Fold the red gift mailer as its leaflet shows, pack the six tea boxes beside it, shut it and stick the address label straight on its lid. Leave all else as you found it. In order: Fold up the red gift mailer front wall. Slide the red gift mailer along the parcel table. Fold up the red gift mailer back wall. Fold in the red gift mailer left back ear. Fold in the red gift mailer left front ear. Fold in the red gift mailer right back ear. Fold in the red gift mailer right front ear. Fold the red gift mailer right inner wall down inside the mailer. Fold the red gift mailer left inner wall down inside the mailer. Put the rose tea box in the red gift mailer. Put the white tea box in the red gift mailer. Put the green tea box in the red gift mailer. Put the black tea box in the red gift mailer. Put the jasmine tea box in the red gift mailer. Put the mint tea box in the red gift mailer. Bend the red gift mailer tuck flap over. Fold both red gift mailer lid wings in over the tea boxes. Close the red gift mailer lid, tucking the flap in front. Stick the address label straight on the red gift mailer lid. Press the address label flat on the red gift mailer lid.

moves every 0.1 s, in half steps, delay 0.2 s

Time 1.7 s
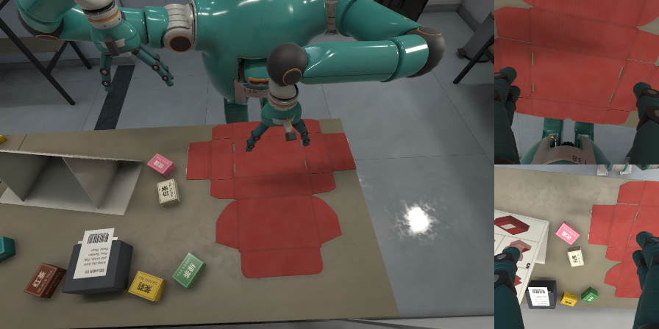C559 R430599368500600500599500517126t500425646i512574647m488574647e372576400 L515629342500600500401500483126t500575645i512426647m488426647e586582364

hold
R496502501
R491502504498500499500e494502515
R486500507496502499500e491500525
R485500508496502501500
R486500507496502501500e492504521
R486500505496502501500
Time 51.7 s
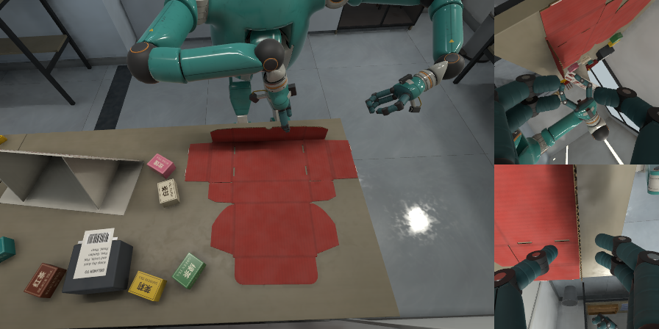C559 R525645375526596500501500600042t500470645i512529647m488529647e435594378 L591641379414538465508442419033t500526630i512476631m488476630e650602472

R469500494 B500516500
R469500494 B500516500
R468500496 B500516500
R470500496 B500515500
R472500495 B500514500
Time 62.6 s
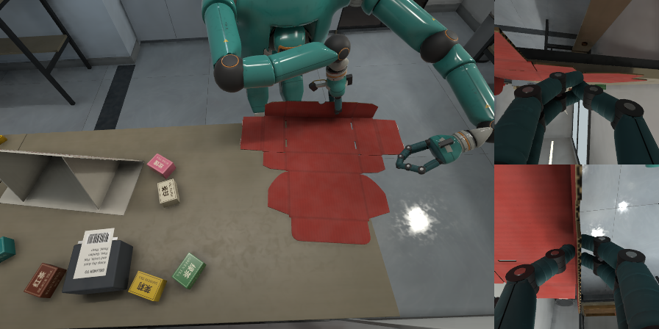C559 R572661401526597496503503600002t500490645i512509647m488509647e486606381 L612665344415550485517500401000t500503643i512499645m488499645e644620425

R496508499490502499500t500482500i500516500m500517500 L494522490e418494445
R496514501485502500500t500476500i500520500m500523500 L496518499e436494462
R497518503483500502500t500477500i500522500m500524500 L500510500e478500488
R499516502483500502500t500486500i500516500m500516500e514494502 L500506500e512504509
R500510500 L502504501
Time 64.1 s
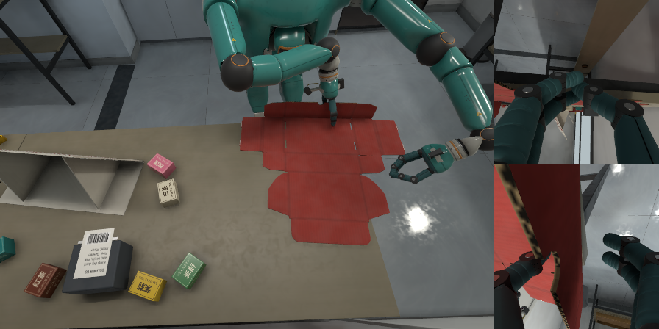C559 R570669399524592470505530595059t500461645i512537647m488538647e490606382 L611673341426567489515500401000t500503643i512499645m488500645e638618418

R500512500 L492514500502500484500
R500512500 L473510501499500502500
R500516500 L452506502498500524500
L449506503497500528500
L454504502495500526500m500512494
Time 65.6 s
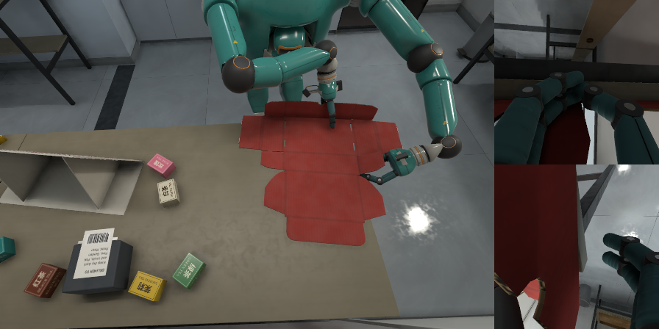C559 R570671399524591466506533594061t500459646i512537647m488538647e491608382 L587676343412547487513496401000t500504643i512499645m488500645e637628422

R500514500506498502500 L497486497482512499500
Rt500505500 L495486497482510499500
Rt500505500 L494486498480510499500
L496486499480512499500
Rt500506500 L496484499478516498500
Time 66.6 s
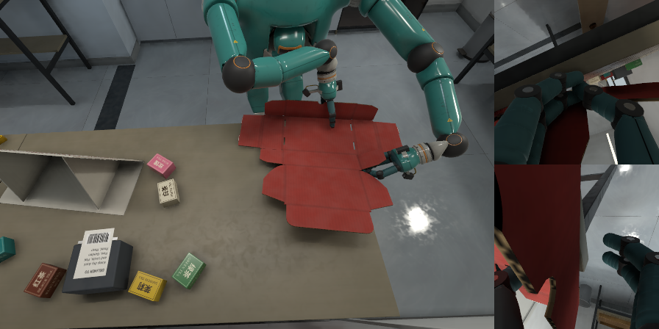C559 R569671399524591465506534594060t500460645i512537647m488538647e491608382 L585669342411545490487456411000t500504643i512499645m488501645e636627421

L499484504478518496500
L499484504478518498500
L497486503478516498500
L498486506478516496500
L499488504486512496500
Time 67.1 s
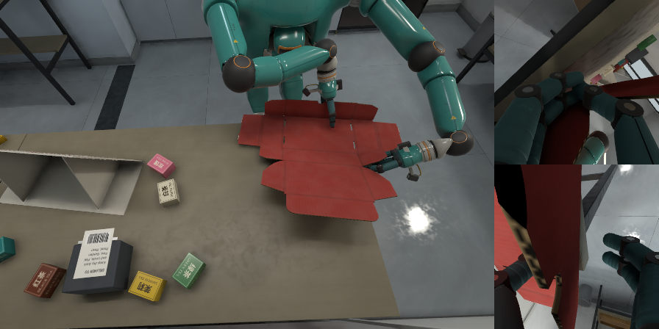C559 R569671399524590465507535594061t500460646i512537647m488538647e491607382 L585665343411546494473438427000t500503643i512499645m488500645e636626420

Rt500508501
Rt500508500 L498498501
hold
Rt500509500 L498498501500502500500
R502524501 L498494501494508500500
R502526501 L493492502490516499500
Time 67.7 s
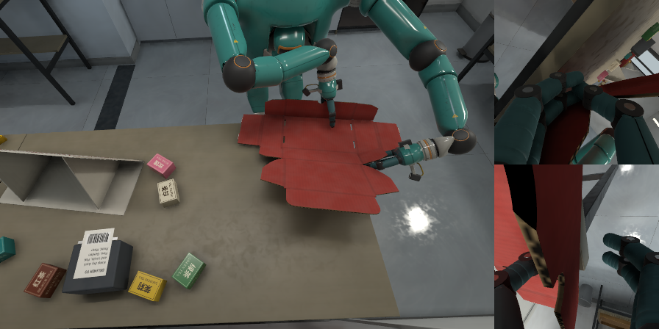C559 R569670399524590465507535593060t500460645i512537647m488538647e491607382 L585664343412547496467433434000t500503643i512499645m488500645e636625419

L491490502488522497500
L491490502486522496500
L491488504485520496500
L494488509483520495500
L493486511483520495500
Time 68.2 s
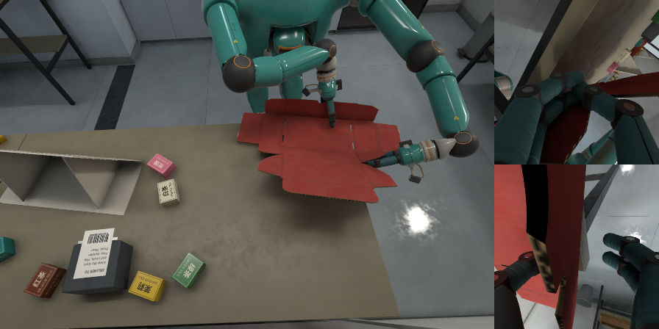C559 R569671399524590464507535593060t500460645i512537647m488538647e491607383 L583662344413549503457427447000t500503643i512499645m488500645e632623416

Rt500509501 L492486512483518495500
L490486514481520495500
Rt500510501 L491488516481524493500
Rt500510500 L489488518482524491500
L489488518480524490500
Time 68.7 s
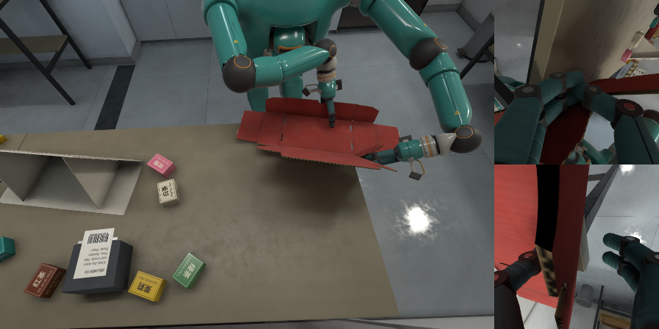C559 R569671399524590464507535593061t500460646i512537647m488538647e491607383 L582659346416553507448422466000t500503643i512499645m488500645e633621416

Rt500511500 L490490520480524490500
L492490523481524493500
L492490523483526495500
L492492523485524496500
L491494518490516497500
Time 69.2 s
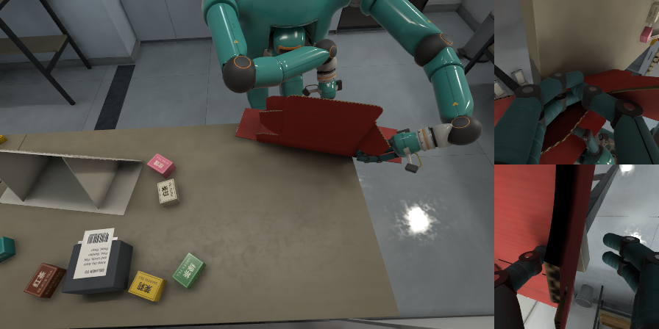C559 R569671399524590464507535593060t500460646i512537647m488538647e491608382 L581657349422561511438422493000t500503643i512499645m488499645e636618417

hold
Rt500510500
L497498505502502499500
Rt500509500
hold
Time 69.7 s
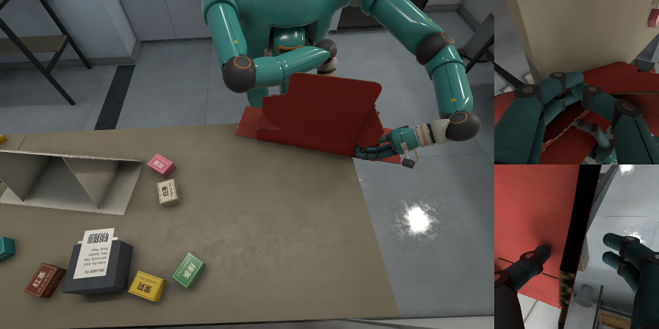C559 R569671399524590464507535593059t500462646i512537647m488538647e491608383 L580656352425564514436423507000t500502643i512499645m488498646e637618417

Rt500506500
hold
Rt500505500 L499502496504498501500
Rt500504500 L500506485507492506500
Rt500504500 L499508479510486509500
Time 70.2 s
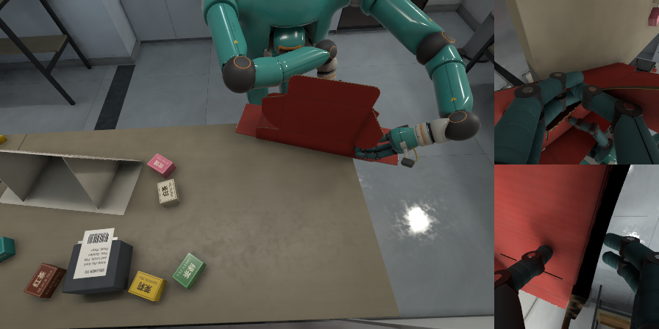C559 R570671399524591465506534594057t500464645i512537647m488538647e491608383 L580655352425564515436424507000t500502643i512499645m488499645e637617417

Rt500504500 L500510475511484507500
Rt500503500 L502510478513482506500
L505510483517478507500
Rt500503501 L506512485521476508500
Rt500503501 L506514485523476508500t500491495i500509496m500508495
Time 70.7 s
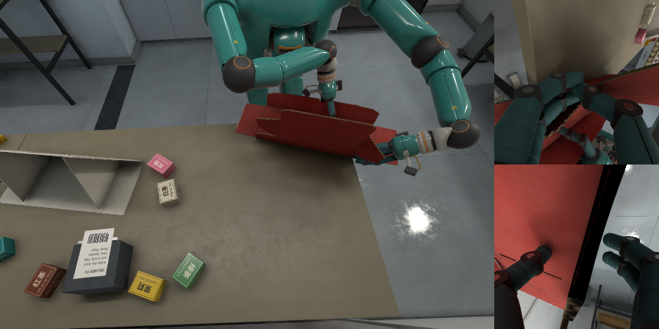C559 R570671399524591465506534594058t500463645i512537647m488538647e491608383 L579657347419558510441420491000t500502643i512499645m488500645e633619415

Rt500503501 L508514486523476508500t500490495i500510496m500509495
Rt500502501 L512516485521476506500t500487493i500511494m500511494
L514516485522476504500t500485491i500513493m500512493
L514516485522476504500
Rt500502501 L522512489516480502500
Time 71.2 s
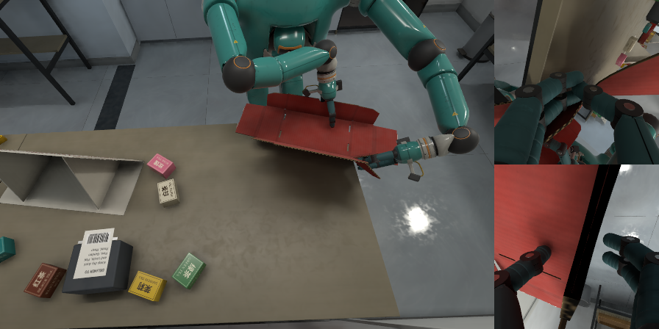C559 R570671399524591466506534594059t500462645i512537647m488538647e491608383 L582660343414551502452421462000t500503643i512499645m488500645e633622416

L536504495506488500500
L546496498501494498500
Rt500502501 L549496501499496498500
L549490503
Rt500501501 L550482505
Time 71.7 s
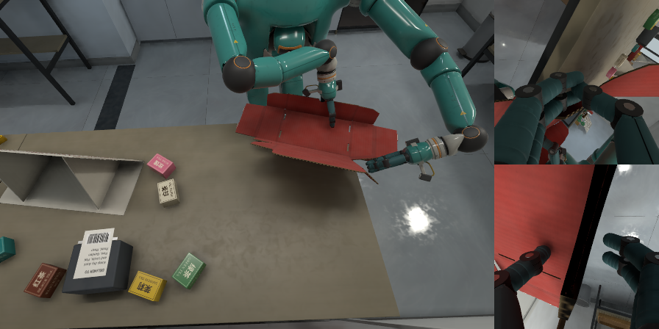C559 R570671400524591466506534594059t500462645i512537647m488538647e491608383 L590661342414551495458425449000t500503643i512500645m488500645e636622418

L552474506
L554474506
L542480505
hold
hold
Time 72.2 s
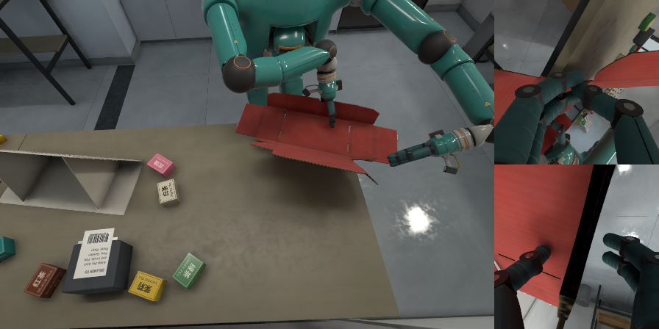C559 R570671400524591466506534594059t500461645i512537647m488538647e491608383 L603656344414551494458424449000t500503643i512500645m488500645e640618420

L501502498
Rt500501501
R499508496 L505504495505494503500t500488493i500510495m500509495
R499486496e490484497 L511506491514484508500t500498498i500500499m500499499
R505472497513506499500 L512506487522476512500t500508502i500490501m500490501
R512468501518516496500t500499500 L511504489525474515500t500518502i500484501m500480501
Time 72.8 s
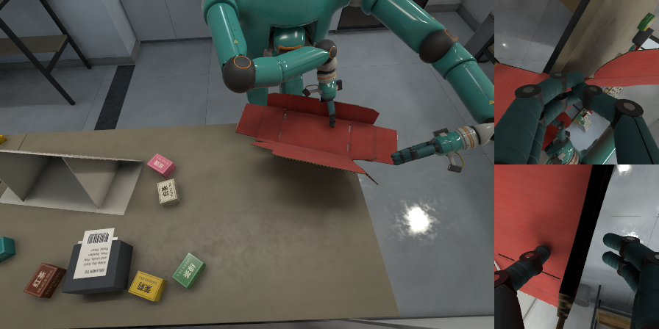C559 R569671400524591466506534594059t500461646i512537647m488538647e491608382 L605655344414550494460425448000t500503643i512500645m488500645e640618420

R515476504522524496500t500499499 L512506493525474515500t500511503i500488502m500488502
R520476503524526496500 L513504489523474515500t500514501i500485501m500485501
R518480501523520498500t500506499i500495499m500495500 L513504489525474515500t500506501i500493501m500494501
R513486499519508497500t500505500 L511506489525474515500t500512500i500487500m500488500
R509488498518502495500t500512500i500488500m500488500 L511504491523474515500t500505500i500494500m500494500
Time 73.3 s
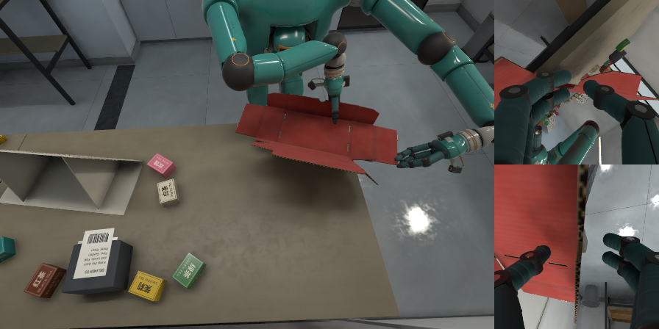C559 R572665400523594476519520596059t500461646i512537647m488538647e492606382 L608655341411543484481434427014t500516645i512486646m488485646e641620422

R507490498518500495500t500511500i500488500m500488500 L513504491524474513500t500512500i500488500m500488500
R507492498514500495500t500512500i500488500m500488500 L513504489525474515500t500505500i500495500m500495500
R504496499507500498500t500512500i500488500m500488500 L513506489525474515500t500512500i500488500m500488500
Rt500505500i500495500m500495500 L513504489523474515500t500505500i500494500m500495500
Rt500505500i500495500m500495500 L513504491523474515500t500512500i500488500m500488500
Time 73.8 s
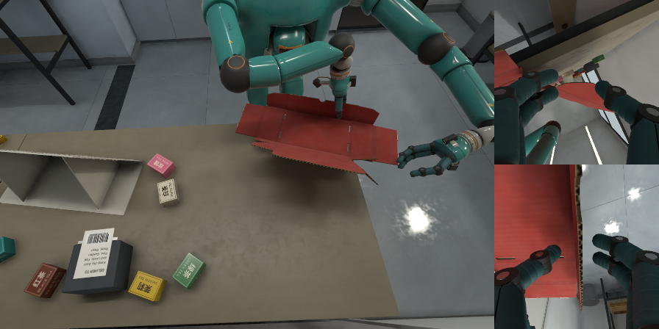C559 R575661400525596493526501597032t500475646i512524647m488524647e489607382 L612656337411535470512455412044t500531646i512470647m488470647e644623426

Rt500505500i500495500m500494500 L511504491525474515500t500505500i500495500m500495500
Rt500505500 L511504489525474515500t500512500i500488500m500488500
Rt500505500i500495500m500494500 L511502491518480511500t500517500i500483500m500483500
Rt500505500i500495500m500494500 Lt500524500i500477500m500476500
Rt500505500i500495500m500494500 L500502500502498501500t500527499i500473499m500473499
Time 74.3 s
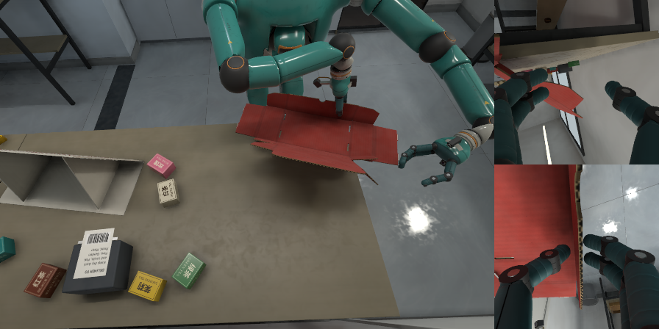C559 R576661400525597493526500597013t500485646i512515647m488515647e489607382 L616657334416531456539479410067t500543646i512459647m488459647e648625431

Rt500505500i500495500m500494500 L500502500t500516500i500482499m500482499
Rt500505500i500495500m500494500 Li500489499m500490499
Rt500501500i500495500m500499499 L500500500t500504499
Rt500506497i500495498m500494497 Lt500503499
Rt500513493i500491495m500489494
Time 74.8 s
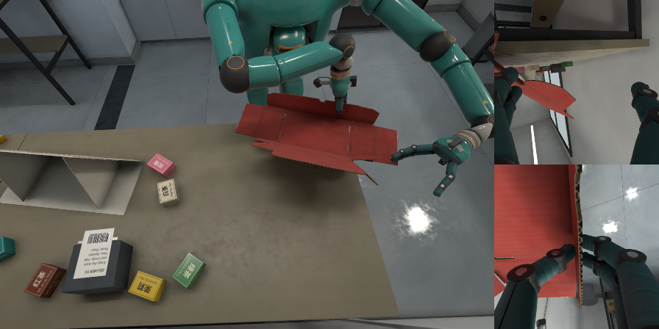C559 R576661400525597493526500597000t500491646i512509647m488508648e489607382 L616657333417531454543483411126t500573646i512427646m488427646e649625432

Rt500520489i500487492m500484492
Ri500487493
hold
Ri500487494
R498500501500498500500
R489500501500492500500
R485500502500490500500
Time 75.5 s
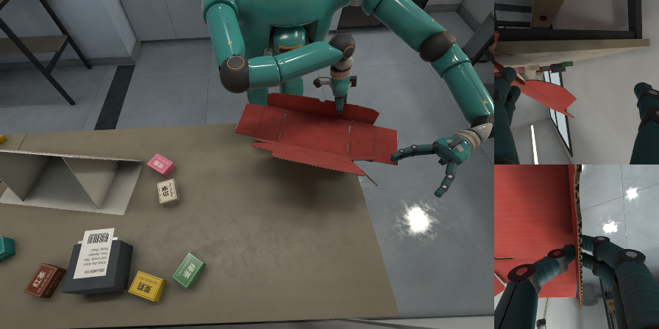C559 R576661400525597493526500597000t500493645i512507646m488507646e489607382 L616657333417531454543483411126t500576645i512426646m488426646e649625432

R484500500500488500500
R485500502500488500500
R483500502500488500500
R483500502500488500500
R485500502500488500500
